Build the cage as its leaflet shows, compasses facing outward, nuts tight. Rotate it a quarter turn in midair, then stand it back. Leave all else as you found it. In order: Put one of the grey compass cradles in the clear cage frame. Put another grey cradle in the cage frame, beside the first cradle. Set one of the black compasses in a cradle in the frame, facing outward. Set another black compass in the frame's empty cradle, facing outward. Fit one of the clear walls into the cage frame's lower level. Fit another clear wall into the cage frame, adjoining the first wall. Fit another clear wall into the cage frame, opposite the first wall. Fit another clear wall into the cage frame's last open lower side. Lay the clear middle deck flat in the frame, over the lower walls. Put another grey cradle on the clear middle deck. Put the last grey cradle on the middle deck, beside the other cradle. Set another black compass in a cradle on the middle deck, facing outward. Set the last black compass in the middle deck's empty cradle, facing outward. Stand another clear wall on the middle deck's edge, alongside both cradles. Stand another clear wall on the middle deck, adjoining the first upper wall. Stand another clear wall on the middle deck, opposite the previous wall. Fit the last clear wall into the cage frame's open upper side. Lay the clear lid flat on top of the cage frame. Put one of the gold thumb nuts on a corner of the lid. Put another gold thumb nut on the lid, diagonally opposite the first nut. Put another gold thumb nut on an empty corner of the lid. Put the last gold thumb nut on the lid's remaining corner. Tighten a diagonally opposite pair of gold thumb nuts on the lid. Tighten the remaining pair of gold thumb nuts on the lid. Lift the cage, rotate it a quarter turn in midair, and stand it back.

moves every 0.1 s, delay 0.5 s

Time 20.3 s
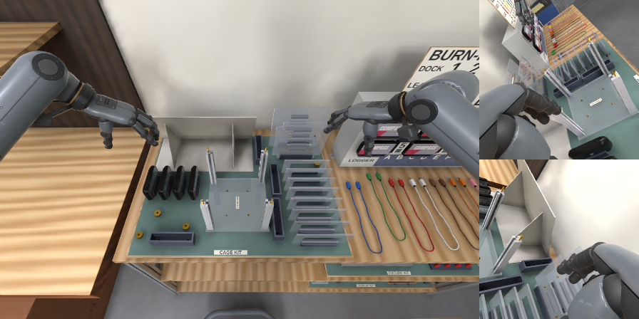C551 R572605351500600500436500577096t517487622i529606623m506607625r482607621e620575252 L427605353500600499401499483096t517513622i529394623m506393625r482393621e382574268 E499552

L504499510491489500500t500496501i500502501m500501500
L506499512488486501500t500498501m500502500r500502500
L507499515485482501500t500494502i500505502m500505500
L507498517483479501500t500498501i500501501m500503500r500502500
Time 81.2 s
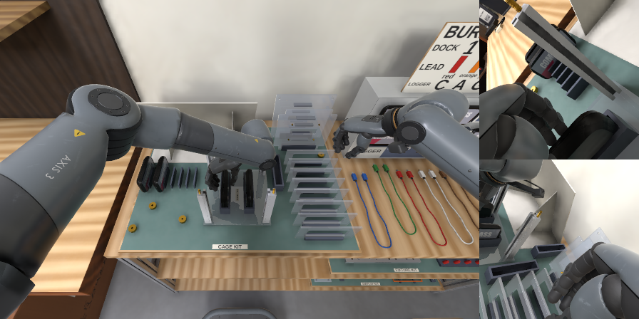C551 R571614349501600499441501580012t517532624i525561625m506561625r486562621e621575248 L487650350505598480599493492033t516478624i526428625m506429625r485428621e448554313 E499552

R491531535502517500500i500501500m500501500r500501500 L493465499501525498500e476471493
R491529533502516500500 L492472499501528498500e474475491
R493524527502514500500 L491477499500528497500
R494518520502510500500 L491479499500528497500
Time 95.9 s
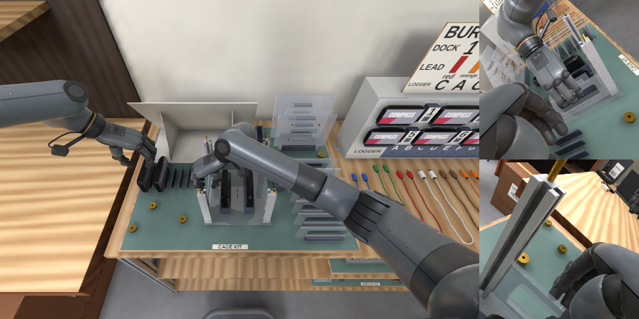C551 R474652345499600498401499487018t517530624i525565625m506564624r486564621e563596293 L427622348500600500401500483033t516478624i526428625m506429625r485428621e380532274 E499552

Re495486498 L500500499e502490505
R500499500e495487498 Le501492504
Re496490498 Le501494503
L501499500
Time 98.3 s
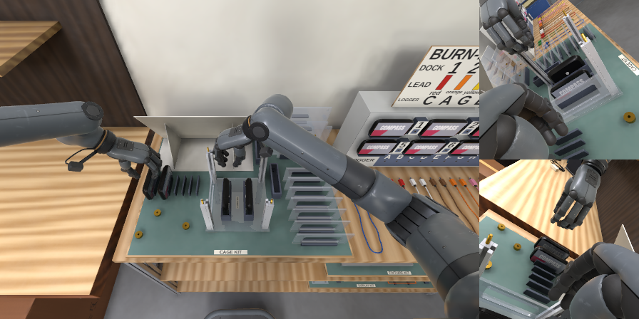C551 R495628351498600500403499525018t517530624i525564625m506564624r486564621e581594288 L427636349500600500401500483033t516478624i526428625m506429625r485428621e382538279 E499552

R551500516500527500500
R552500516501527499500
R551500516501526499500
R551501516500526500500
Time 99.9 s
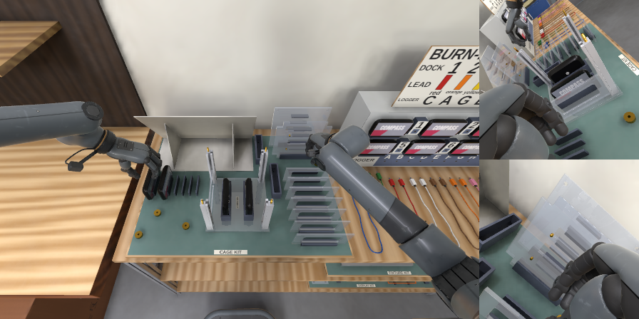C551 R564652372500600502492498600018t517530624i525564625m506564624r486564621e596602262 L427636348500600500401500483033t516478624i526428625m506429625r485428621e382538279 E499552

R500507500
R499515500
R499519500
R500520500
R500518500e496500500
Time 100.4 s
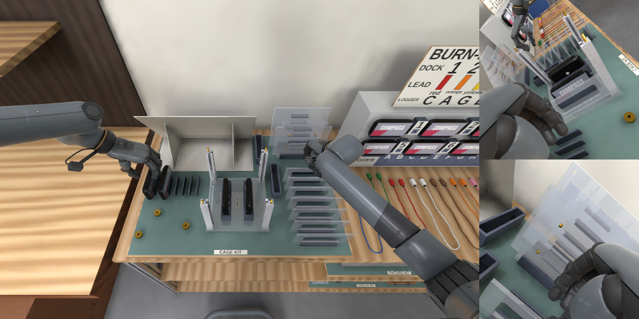C551 R563656372500600503492497600018t517530624i525564625m506564624r486564621e594604262 L427636349500600500401500483033t516478624i526428625m506429625r485428621e382538279 E499552

R500514499
R500507499
hold
hold
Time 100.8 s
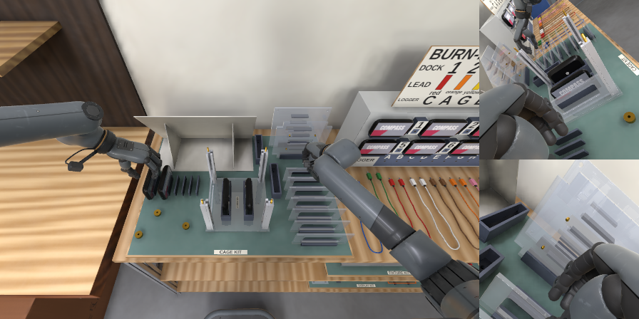C551 R563662373500600503492497600018t517530624i525564625m506564624r486564621e592605262 L427636349500600500401500483033t516478624i526428625m506429625r485428621e382538279 E499552

R501500500t500503500i500496500m500497500r500497500
R501500500500499500500t500506500i499494500m500495500r500495500
Ri499494500m500495500
Rt500505500i499493500m500495500r500495500
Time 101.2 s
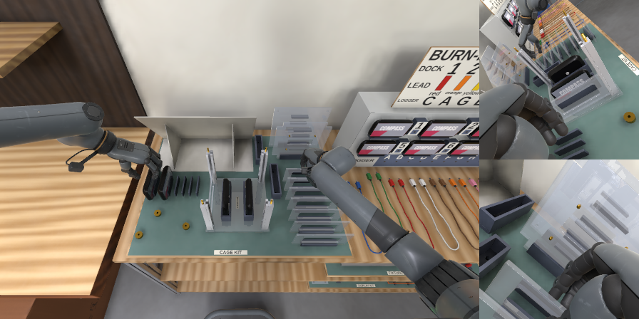C551 R563668372500600503492497600018t517530624i525564625m506564624r486564621e591606262 L427637348500600500401500483033t516478624i526428625m506429625r485428621e382538279 E499552

Rt500505500i499493500m500495500r500495500
Rt500505500m500495500r500495500
Rt500500499i500499499m500495500r500495500
Rt500506498i499494498m500499499r501493500
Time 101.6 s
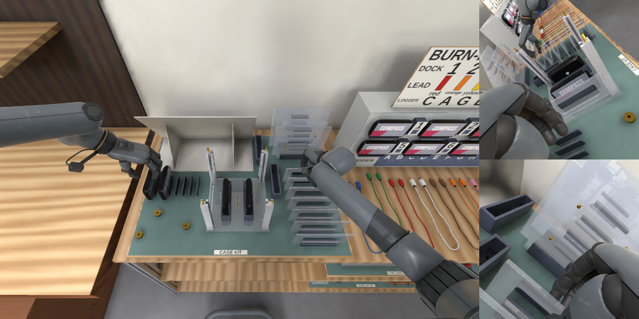C551 R563668372500600503491497600010t517534624i525560625m506561625r486561621e591606262 L427637348500600500401500483033t516478624i526428625m506429625r485428621e382538279 E499552

Rt501514495i499490496m500499498r501494500
Rt502521493i499487496m500497498r500495499
R500500500t503523491i499486495m500496498
Rr500495498
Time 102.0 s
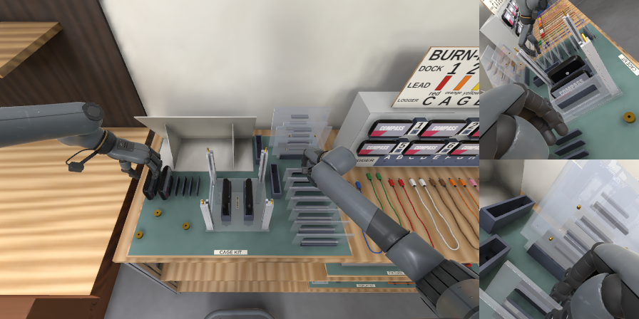C551 R563668372500600503491497600003t517536625i524556626m506555625r487555621e591606262 L427637349500600500401500483033t516478624i526428625m506429625r485428621e382538279 E499552

hold
Rt503522492
Rm500497499
hold
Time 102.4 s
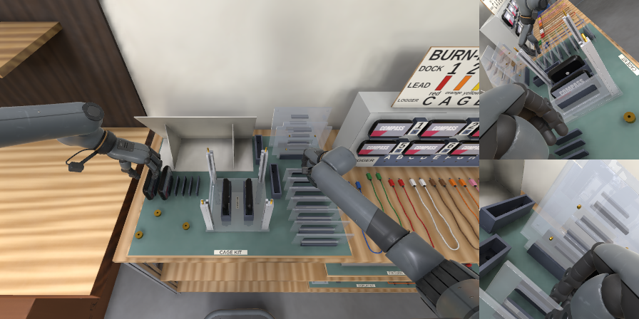C551 R563668372500600503491497600001t517537624i524554626m506554624r487551622e591606262 L427637349500600500401500483033t516478624i526428625m506429625r485428621e382538279 E499552

hold
R500489500
R500476500
R500463500
R500454500
R500448500
R500446500
R500446500
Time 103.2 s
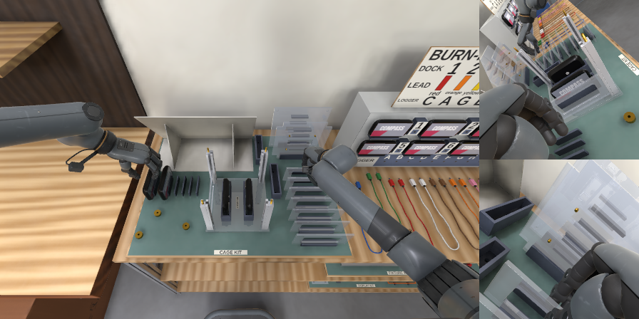C551 R563665372500600503491497600001t517537624i524554626m506554624r487551622e592606262 L427637348500600500401500483033t516478624i526428625m506429625r485428621e382538279 E499552

R499446500
R497446500
R493447500
R482453500m500498499r500495497
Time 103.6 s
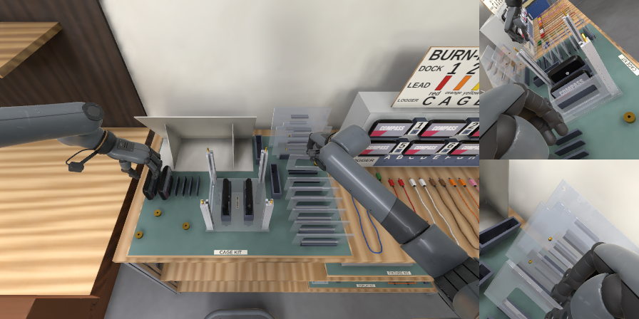C551 R563645372500600503491497600001t517537624i524555626m506554624r487551622e597602262 L427637349500600500401500483033t516478624i526428625m506429625r485428621e382538279 E499552

R471463499
R467477499
R470489499e491498514
R477496499
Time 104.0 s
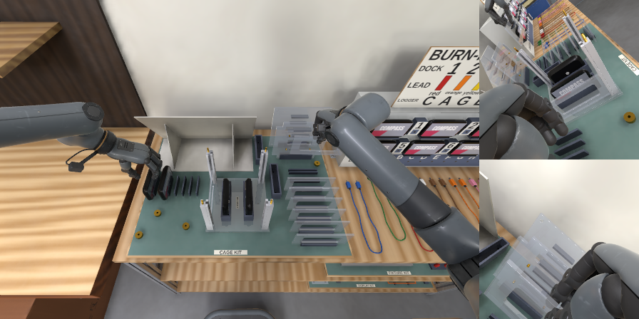C551 R562622372500600503492497600001t517537624i524555626m506554624r487551622e601597266 L427637348500600500401500483033t516478624i526428625m506429625r485428621e382538279 E499552

R484499499
R483500499
R478500499
R467501499
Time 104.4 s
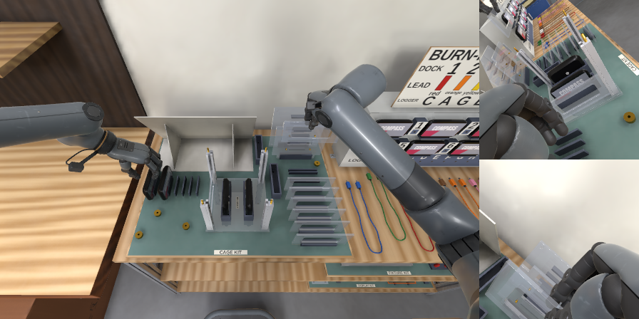C551 R551608372501600503492497600001t517537624i524555626m506554624r487550621e598594274 L427637348500600500401500483033t516478624i526428625m506429625r485428621e382538279 E499552

R456501499
R450501499
R452501499500499500500
R461501498
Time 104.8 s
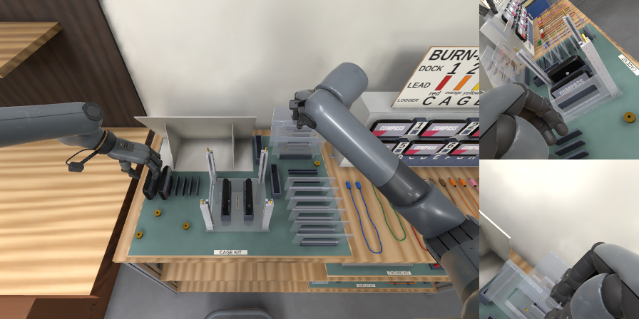C551 R542608372501600503492497600001t517537624i524555626m506554624r487550621e594594278 L426637349500600500401500483033t516478624i526428625m506429625r485428621e382538279 E499552

R472501498500499500500
R480500498
R484500499
R481500499500499500500
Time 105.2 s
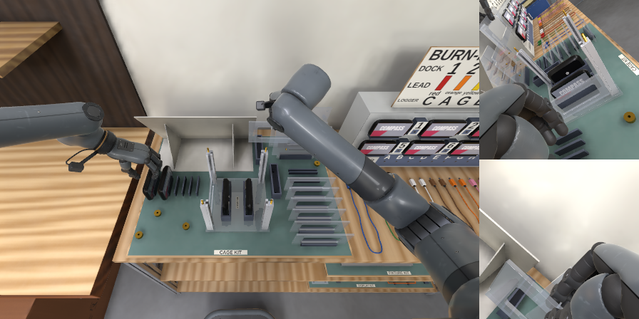C551 R523608372501600503491497600001t517537624i524555626m506554624r487550621e586595285 L427637348500600500401500483033t516478624i526428625m506429625r485428621e382538279 E499552

R475502499
R467507499500499500500
R463511499500498500500e479498508
R475516499e487500503
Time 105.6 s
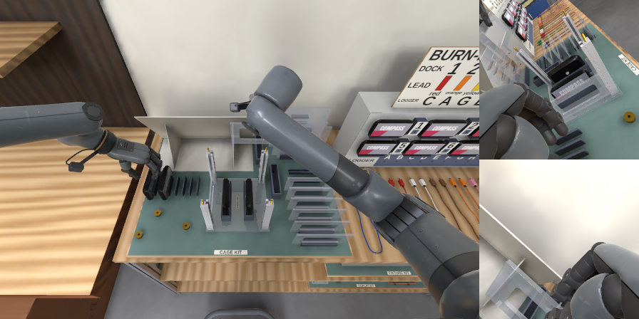C551 R511609371501600503490497599001t517537624i524555626m506554624r487550621e577595289 L427637349500600500401500483033t516478624i526428625m506429625r485428621e382538279 E499552

R491517499e496503497
R500512499e501504496
hold
hold
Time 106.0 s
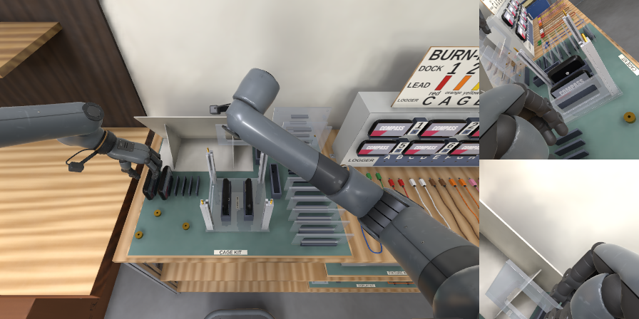C551 R499611371501600503489497599001t517537624i524555626m506554624r487550621e570595292 L427637348500600500401500483033t516478624i526428625m506429625r485428621e382538279 E499552

hold
hold
hold
R501505501500499502500
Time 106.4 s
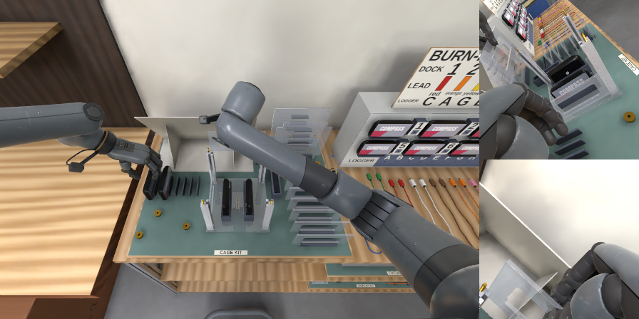C551 R495617371501600503488497599001t517537624i524555626m506554624r487550621e567596293 L427637348500600500401500483033t516478624i526428625m506429625r485428621e382538279 E499552

R501509501500498503500
R501507501500498502500
R501502500
Ri499485494m500499500
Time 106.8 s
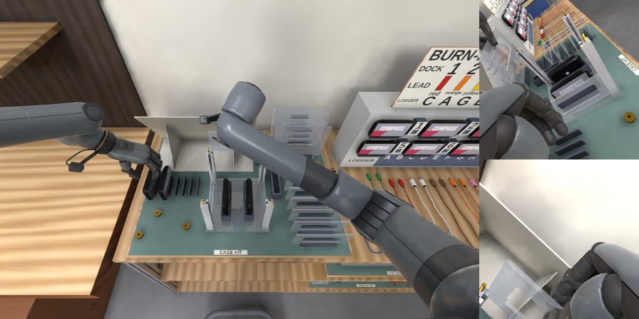C551 R495617371501600503488497599001t517537624i524555626m506554624r487550621e567596292 L427637348500600500401500483033t516478624i526428625m506429625r485428621e382538279 E499552

hold
R500500500
R500503500
R500505500
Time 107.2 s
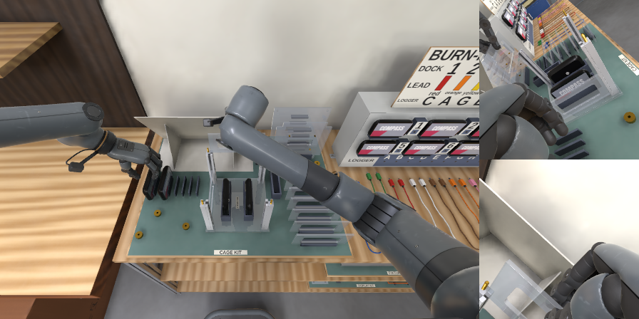C551 R495620371498600503486497599001t517537624i524555626m506554624r487550621e567597291 L426637348500600500401500483033t516478624i526428625m506429625r485428621e382538279 E499552

R500506499
R500505499
R500503500
hold
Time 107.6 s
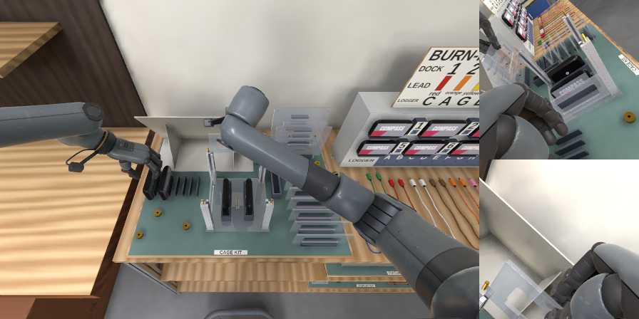C551 R495620371498600503486497599001t517537624i524555626m506554624r487550621e568597291 L427637349500600500401500483033t516478624i526428625m506429625r485428621e382538279 E499552

hold
hold
R500511500
R500523500
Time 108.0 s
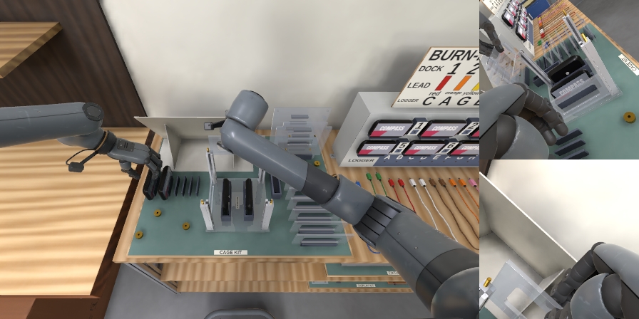C551 R495622371498600503486497599001t517537624i524555626m506554624r487550621e568598290 L427637348500600500401500483033t516478624i526428625m506429625r485428621e382538279 E499552

R501531499
R501533499
R500536500
R500536500501501499500e498505494
R501536500
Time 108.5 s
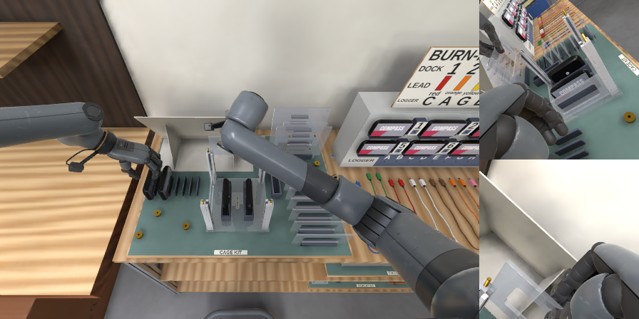C551 R495624371498600503486497599001t517537624i524555626m506554624r487550621e568598290 L427637349500600500401500483033t516478624i526428625m506429625r485428621e382538279 E499552

R501536500500500500500
R500535500
R500534500
R501529500
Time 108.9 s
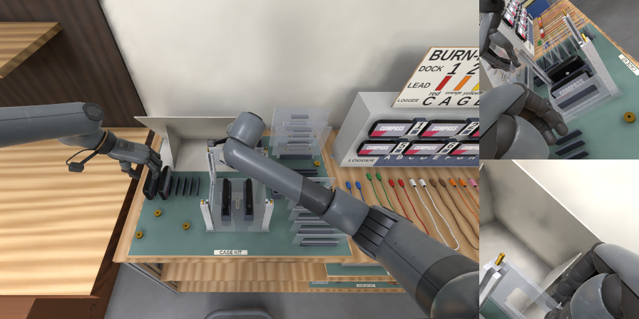C551 R495639371498600502486497599001t517537624i524555626m506554624r487550621e567602286 L427637348500600500401500483033t516478624i526428625m506429625r485428621e382538279 E499552

R501523500
R500516500
R500511500
hold
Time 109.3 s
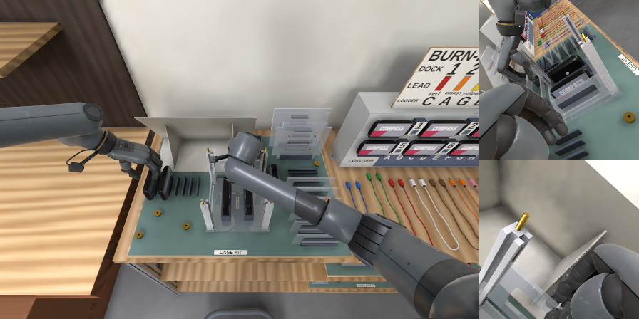C551 R495655371499600503486497599001t517537624i524555626m506554624r487550621e565604284 L427637349500600500401500483033t516478624i526428625m506429625r485428621e382538279 E499552

hold
hold
R500502500t501516495i499489496r500497498
Rt500506499i500496499m500499500r500499499
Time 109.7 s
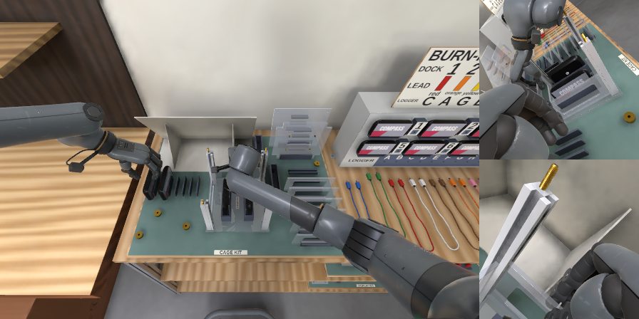C551 R495665371499600503486497599001t517537624i524555626m506554624r487550621e563606282 L427637349500600500401500483033t516478624i526428625m506429625r485428621e382538279 E499552

Rt500499500i500501500m500501500r500501500
Ri500501500m500502500r500501500
Rt500499500i500502500m500503500r500502500
Rt500498500i500502500m500503500r500503500
Rt500495499i501509500m500505500r499507500
Rt500492499i501509499m500507500r499511500
Rt500496499i501506499m500506500
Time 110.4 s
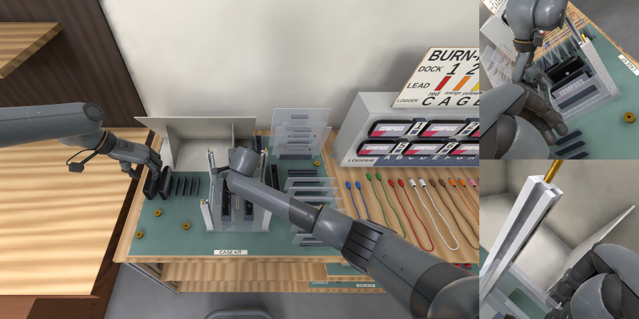C551 R495666372498600503486497599003t517536625i524555626m506554625r487551621e562606282 L427637349500600500401500483033t516478624i526428625m506429625r485428621e382538279 E499552

Rt500499500i500501499
Rr500502500
hold
hold
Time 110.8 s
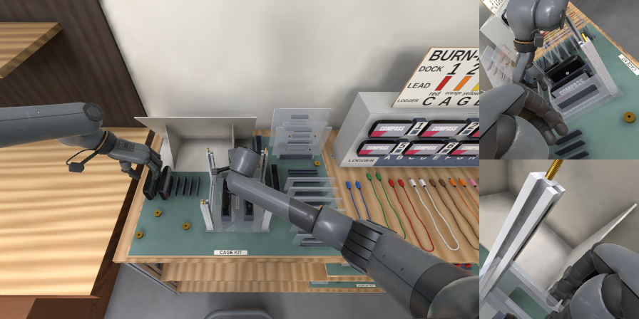C551 R495667371498600503486497599009t517533624i525559626m506558624r487555621e562606282 L427637348500600500401500483033t516478624i526428625m506429625r485428621e382538279 E499552

hold
R501498500
R501488500
R500477500e508496504
R500465500e510494507
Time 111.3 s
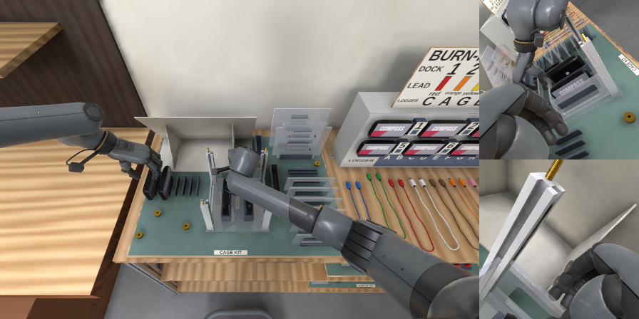C551 R495667371498600503486497599019t517529624i525564625m506564624r486564621e562606282 L427637348500600500401500483033t516478624i526428625m506429625r485428621e382538279 E499552

R500455500e509493507
R502450499e509492508
R506449499e510491508
R517454498e516492505
R527461496500501499500e521493500
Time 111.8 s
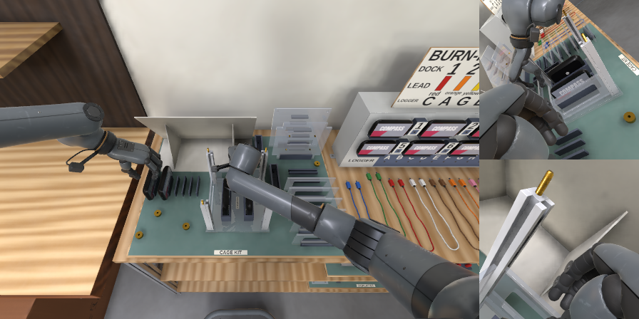C551 R495662371498600503486497599018t517529624i525564625m506564624r486564621e564605283 L427637348500600500401500483033t516478624i526428625m506429625r485428621e382538279 E499552

R532475495
R531486496
R524495497
R517498498
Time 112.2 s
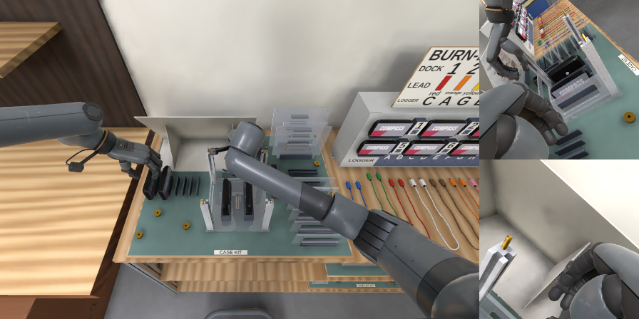C551 R497641371498600503486497599018t517529624i525564625m506564624r486564621e569602286 L427637349500600500401500483033t516478624i526428625m506429625r485428621e382538279 E499552

R516499498500501500500
R519500498
R530499496500501499500
R542499495
